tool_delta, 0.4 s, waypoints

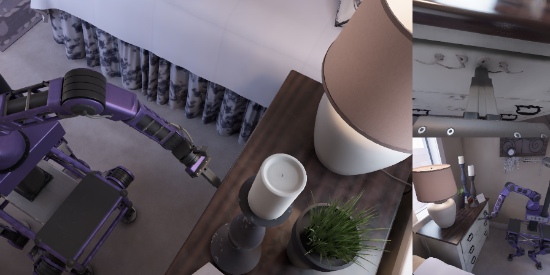R 110 1095 406, 70 51 -49, -53 -8 -84, 0. Camera 1221, 5 88 48, 100 -5 0

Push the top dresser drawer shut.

R503500504500500501515
